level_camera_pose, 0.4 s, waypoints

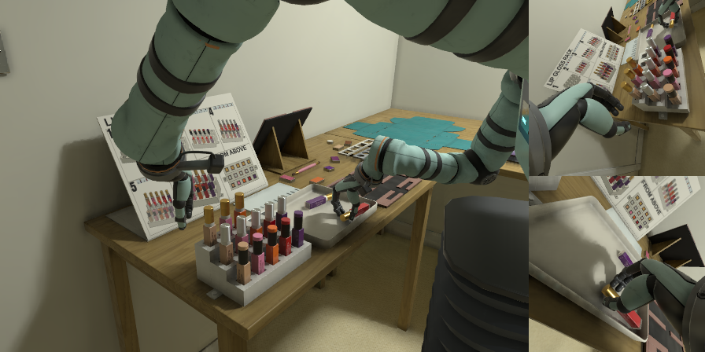R 199 444 864, 8 99 7, -67 1 74, 21, tips 13 23 104, 18 56 106, 3 57 105. L -131 292 557, 0 100 0, 6 0 -100, 21, tips 13 -22 104, 18 -56 105, 4 -56 105. Base. Camera 466, 0 37 93, 100 0 0
R550611466508599507433501574021t500500500i500500500m500500500 L467573389500600500506500400021t500500500i500500500m500500500 B500500500

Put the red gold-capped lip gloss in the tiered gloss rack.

R550612466508599507433501574021m500500501 L467573389500600500506500400022
